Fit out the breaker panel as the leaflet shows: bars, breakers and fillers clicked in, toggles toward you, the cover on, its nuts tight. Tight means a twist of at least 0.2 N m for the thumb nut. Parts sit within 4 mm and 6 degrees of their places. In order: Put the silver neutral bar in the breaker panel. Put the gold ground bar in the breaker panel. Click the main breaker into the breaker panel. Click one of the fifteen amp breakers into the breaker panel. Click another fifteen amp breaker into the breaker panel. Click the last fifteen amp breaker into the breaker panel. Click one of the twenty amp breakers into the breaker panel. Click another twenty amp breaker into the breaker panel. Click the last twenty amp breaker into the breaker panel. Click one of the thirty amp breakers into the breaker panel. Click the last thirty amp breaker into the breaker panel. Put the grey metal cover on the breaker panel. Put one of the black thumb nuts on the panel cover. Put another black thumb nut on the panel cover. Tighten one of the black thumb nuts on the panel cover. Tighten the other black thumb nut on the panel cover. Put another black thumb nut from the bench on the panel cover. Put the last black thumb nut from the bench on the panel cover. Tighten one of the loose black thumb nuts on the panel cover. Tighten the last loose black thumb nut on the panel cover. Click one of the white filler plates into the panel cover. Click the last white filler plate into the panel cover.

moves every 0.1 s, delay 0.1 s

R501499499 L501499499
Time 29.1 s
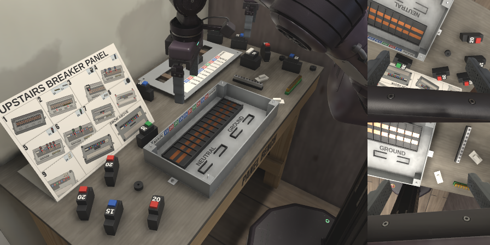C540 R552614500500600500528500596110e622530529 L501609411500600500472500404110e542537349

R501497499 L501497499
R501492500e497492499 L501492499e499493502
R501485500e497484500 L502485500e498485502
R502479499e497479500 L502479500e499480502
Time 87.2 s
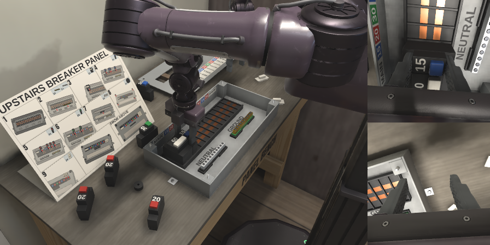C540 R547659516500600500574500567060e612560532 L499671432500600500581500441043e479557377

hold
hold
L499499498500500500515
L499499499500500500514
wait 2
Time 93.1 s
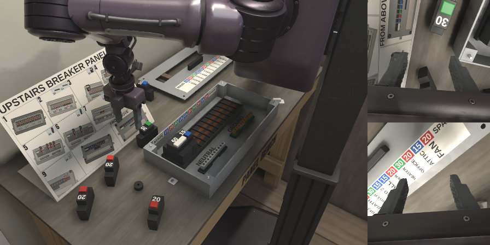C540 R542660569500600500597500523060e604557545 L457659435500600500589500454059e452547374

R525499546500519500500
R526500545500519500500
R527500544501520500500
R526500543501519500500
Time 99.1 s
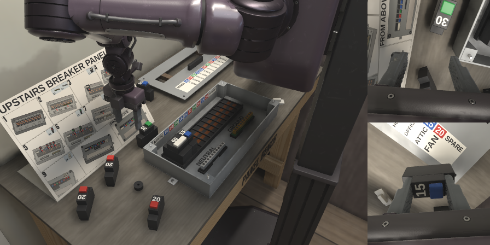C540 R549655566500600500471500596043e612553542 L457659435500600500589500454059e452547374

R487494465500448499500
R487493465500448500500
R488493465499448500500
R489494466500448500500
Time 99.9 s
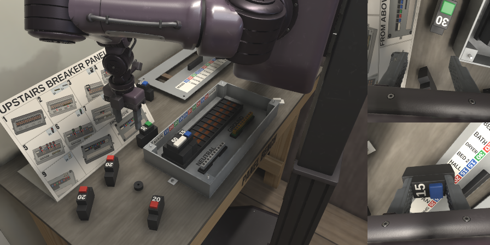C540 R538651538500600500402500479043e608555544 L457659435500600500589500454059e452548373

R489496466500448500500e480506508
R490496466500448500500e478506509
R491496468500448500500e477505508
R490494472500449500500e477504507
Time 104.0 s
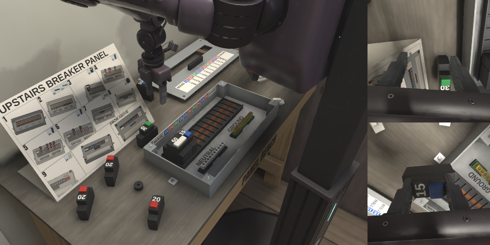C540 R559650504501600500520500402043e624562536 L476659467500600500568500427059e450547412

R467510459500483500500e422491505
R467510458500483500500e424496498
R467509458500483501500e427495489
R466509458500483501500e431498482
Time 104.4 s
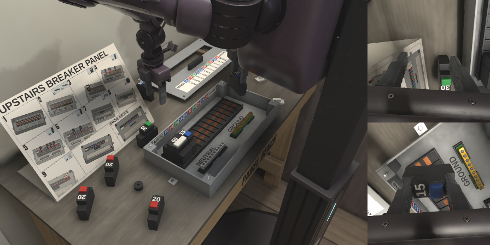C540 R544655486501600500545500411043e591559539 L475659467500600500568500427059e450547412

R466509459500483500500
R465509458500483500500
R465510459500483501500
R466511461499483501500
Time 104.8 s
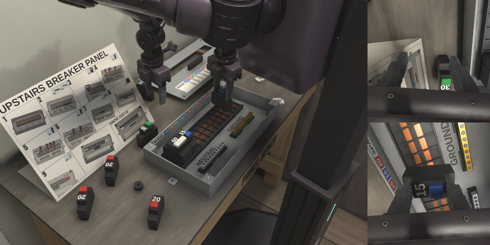C540 R529659469501600501566500425043e562561529 L475659467501600500568500427059e450547412

R471510467499486500500
R478509474500488500500
R486509483500492501500
R493508491
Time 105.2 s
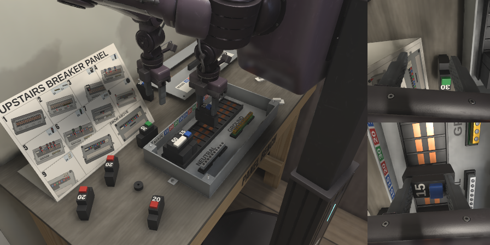C540 R516665455501600501581500441043e545566514 L475659467501600500568500427059e450547412

R498504497
hold
R502499500
hold
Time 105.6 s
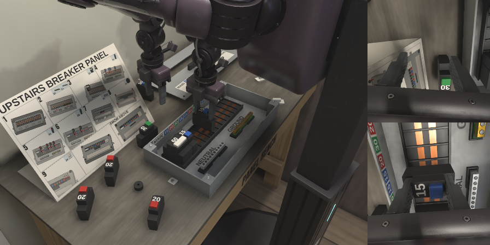C540 R515666454500600501581500441043e545567513 L475659467501600500568500427059e450547412

hold
hold
R502499501
hold
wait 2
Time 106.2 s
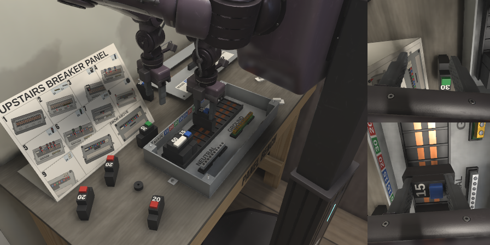C540 R515666454500600501581500441043e545567513 L475659467501600500568500427059e450547412

R502502500
R502504500
R502505500
R502506501
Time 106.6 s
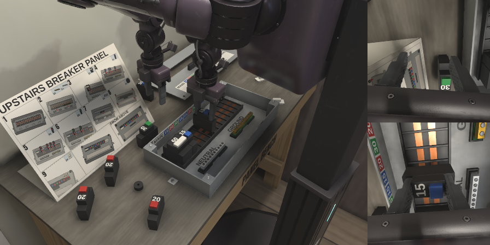C540 R516668454500600501581500441043e545568513 L475659467501600500568500427059e450547412

R502507501
R502507500
R503507500
R503507500
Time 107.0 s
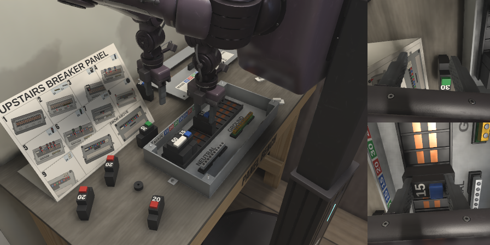C540 R516671454500600501581500441043e545569513 L475659467501600500568500427059e450547412

R504506501
R504504501
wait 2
R505500501
R505497501
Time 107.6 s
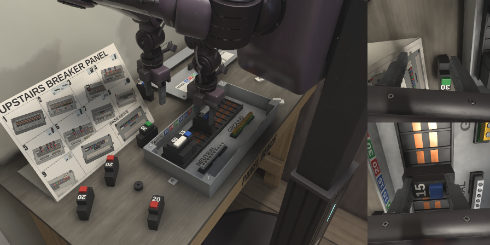C540 R515672454500600500581501441043e545570513 L475659467501600500568500427059e450547412

hold
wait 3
R505497501500500500515
R505497501500500499514
R505498500
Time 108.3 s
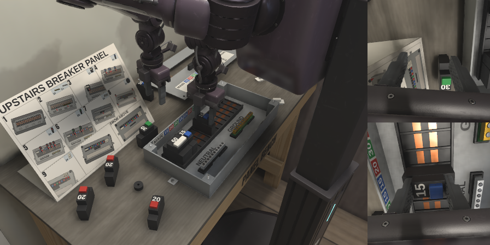C540 R515672454500600500581501441043e545570513 L475659467501600500568500427059e450547412

hold
R502498500500500500500
hold
R500500500
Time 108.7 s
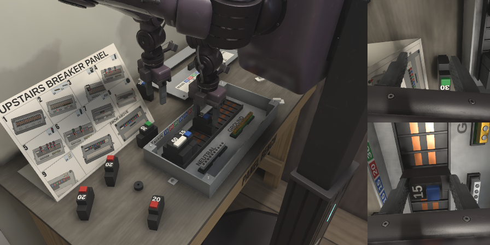C540 R517671454500600500581500441058e546570513 L476659467500600500568500427059e450547412

hold
hold
hold
hold
hold
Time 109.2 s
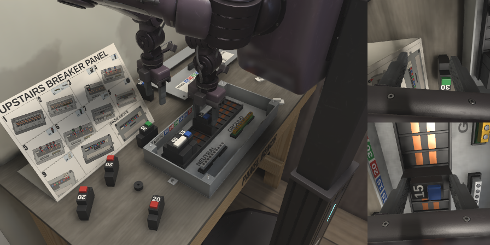C540 R516672454500600500581500441057e545570513 L475659467501600500568500427059e450547412

hold
R501493500 L502499506500499500500
R502487502 L504499515500497500500
R507481507500502500500 L505499528500494500500
R515477513500505500500 L504499539500492500500
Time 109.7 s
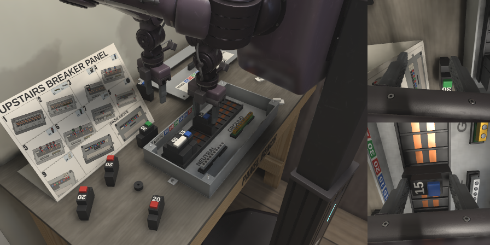C540 R516669455500600500581500441057e546568514 L476659470501600500570500428059e450548414

R525479523500513500500 L496498546500491501500
R534485533500523500505 L486499548500490501500
R540491538500531500500 L477501546500490500500
R543496540500535500500 L472503541500491500500
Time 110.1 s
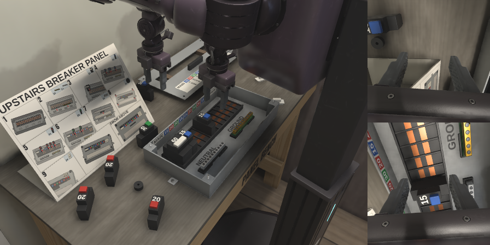C540 R526660464500600500567500426057e556564525 L473659489500600500579500438059e457551427

R542498541500537500500e562494529 L473505533501492500500
R541499542500538500500 L478506525501493501500
R542500543501538500500 L486507515501495501500
R544500543501537499500 L493506508
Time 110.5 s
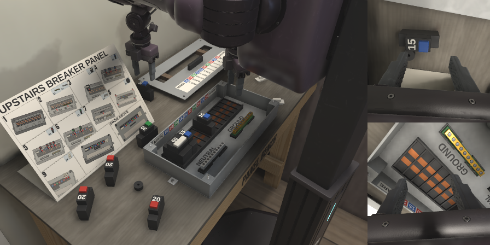C540 R544659483500600500518500402062e584561538 L462661504501600500586499449059e465556438

R544500543500537500500 L497504502
R543501542500538500503
R540502541500538500500
R538503540500537500500
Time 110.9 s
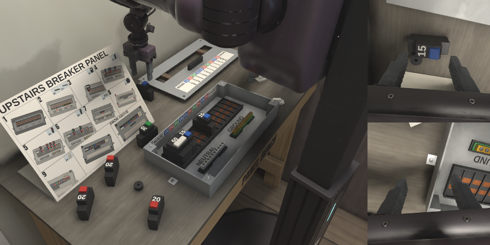C540 R563660502500600500461500408062e620559538 L460663507500600500587500450059e468559440

R540502542500538499495
R543501544500538499500
R544500543501537500500
R544499541501537500500
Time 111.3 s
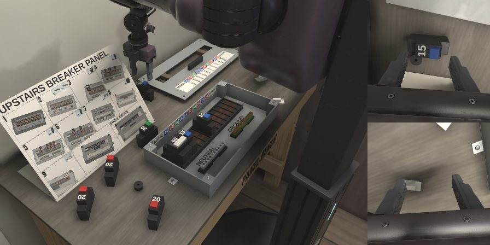C540 R583661524500600499413499450060e652557521 L460663507500600500587500450059e468559440

R543499541500538499500
R541500540500538499500e516501481
R538501539500537500500e510504486
R535502537500536500500
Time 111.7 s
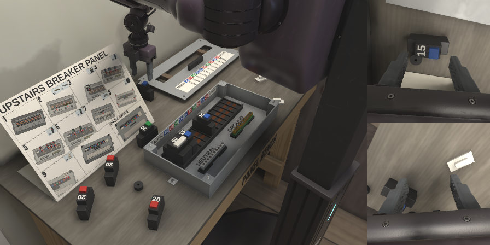C540 R601661542500600499400500506060e661557511 L460663507500600500587500450059e467559440

R530503531501532499500
R524504523501526499500
R515505515501516500500
R507505507500507500500
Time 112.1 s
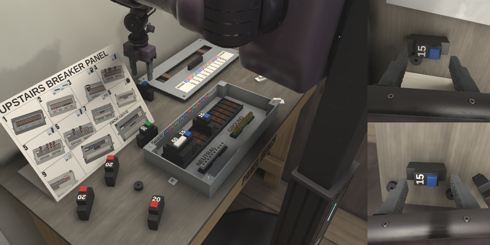C540 R613663555500600500413500548060e661557511 L460663507500600500587500450059e467559440

R502502502
hold
R500499498
hold
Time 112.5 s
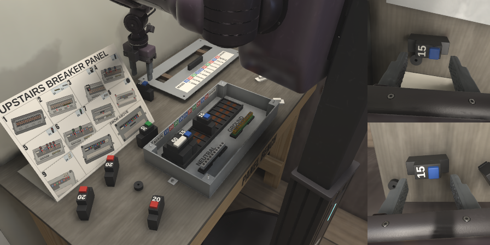C540 R614664556500600499414500551060e660557511 L460663507500600500587500450059e467559440

hold
hold
R500499498
R499499497
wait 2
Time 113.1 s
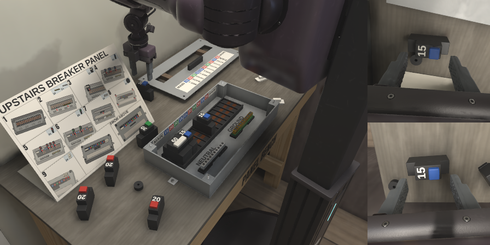C540 R614664556500600499414500551060e660557511 L460663507500600500587500450059e467559440

hold
L501503498
L501508499
L500515499500501500500
L500519498
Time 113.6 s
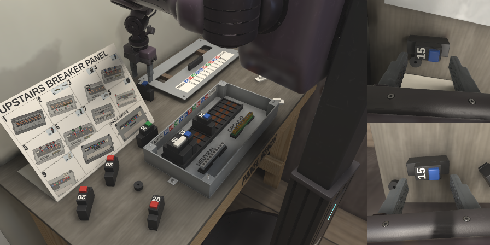C540 R614664556500600499414500551060e660557511 L460666507500600500587500450059e468560441

L500519497
L500515497500500500500
L500510497
L500506498500500500460
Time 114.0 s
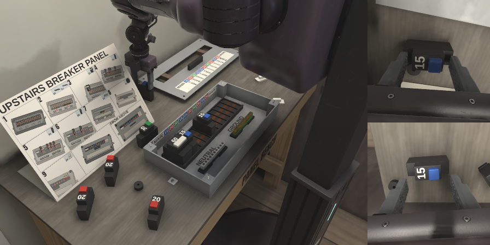C540 R614664556500600499414500551060e660557511 L460674507500600500586500450059e471565443

L500503498500500500460
L500501498500500500460
hold
hold
hold
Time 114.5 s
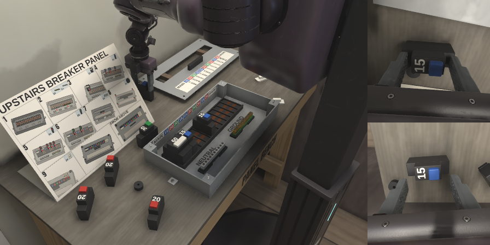C540 R614664556500600499414500551060e660557511 L460675507500600500586499450059e472567443

hold
hold
L500499498500500500460
L500500498500500500490
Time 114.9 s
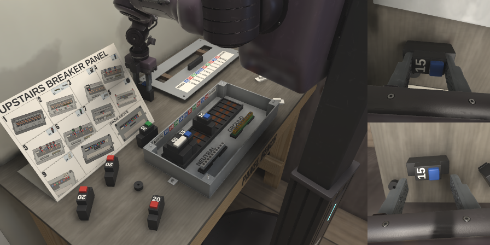C540 R614664556500600499414500551060e660557511 L460675507500600500586499450043e472567443

L500500498500500500490
L500500498501500500490
hold
L500500498500500500500
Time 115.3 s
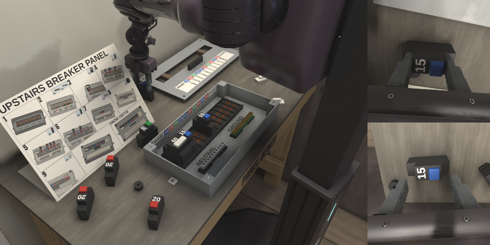C540 R614664556500600499414500551060e660557511 L460675507501600500586500450043e472567443

hold
hold
L501493498
L502486496
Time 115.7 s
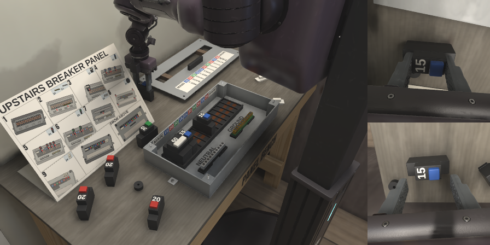C540 R614665556500600499414500551060e660557511 L460675507500600500586499449043e472567443

L506477490
R500498498 L513471482
L521470473500501500500
L527473466500502500500
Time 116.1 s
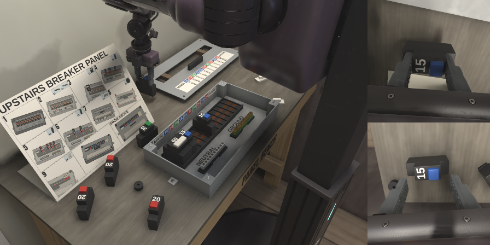C540 R614664556500600499414500551060e660557511 L464665502500600500586500449043e465560438

L530477463
L531479462499502499500
L531481461499502499500e488484479
L532482459500502499500
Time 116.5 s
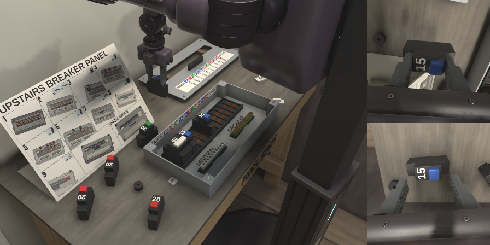C540 R614664556500600499414500551060e660557511 L478654484500600500585500447043e455549423

L531483459499502500500
L531483461499502500500
L531485462500502499500
L531487461500502499500
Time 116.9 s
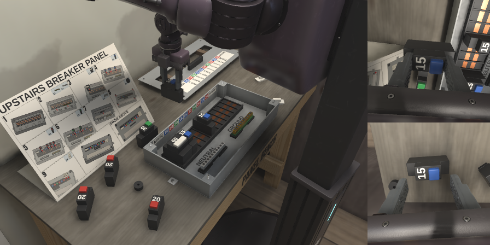C540 R614664556500600499414500551060e661557511 L490648469500600500583500444043e452546417

L531491459499502500500
L531496459499502500500
L529504464e501503504
L523513472500501500500
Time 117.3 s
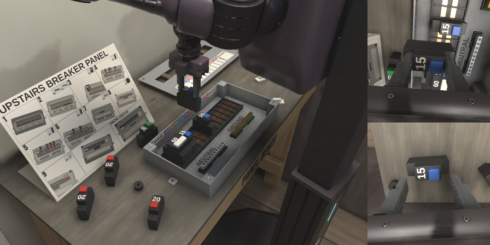C540 R614664556500600499414500551060e660557511 L504645453500600500581500442043e450545413

L514524483
L507533492
L503535496
L501531496
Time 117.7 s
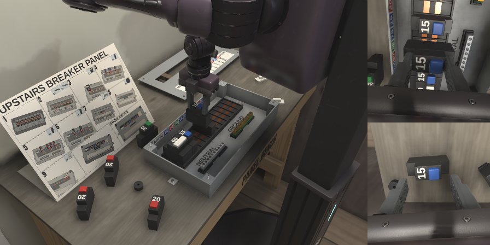C540 R614664556500600499414500551060e660557511 L510657447500600500581500442043e451552417

L500522496
L499512497
L499505498
hold
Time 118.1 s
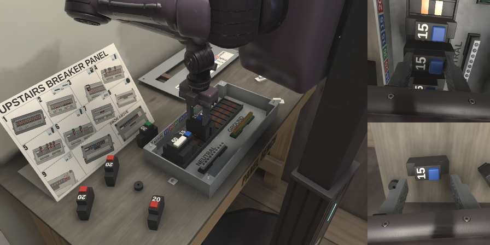C540 R614664556500600499414500551060e660557511 L509665446500600500581500441043e452559418

hold
hold
L502499502
L505500505
L506501505500501500500
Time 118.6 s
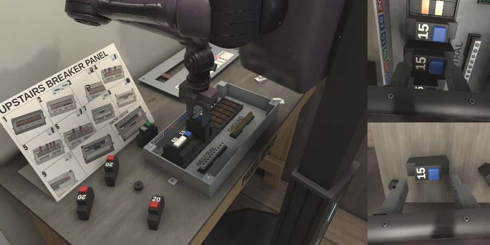C540 R614664556500600499414500551060e660557511 L510666446500600500581500442043e452560418

L504503503
L502505501
L500507500
L500507499
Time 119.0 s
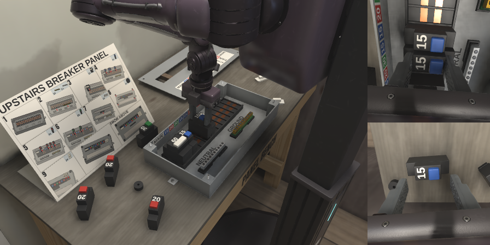C540 R614664556500600499414500551060e660557511 L511667448500600500581500441043e453561421

L501506499
L501505499
L501504500
hold
